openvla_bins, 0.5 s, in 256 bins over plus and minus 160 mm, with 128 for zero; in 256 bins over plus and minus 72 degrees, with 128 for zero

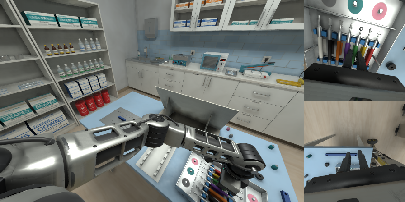R 493 347 171, 0 83 55, -37 51 -77, 22. L 281 340 417, 0 83 55, 63 -43 65, 14. Base. Camera 533, 0 -83 -55

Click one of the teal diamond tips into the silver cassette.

138 116 157 127 112 112 84 128 121 123 128 128 128 32 128 128 128
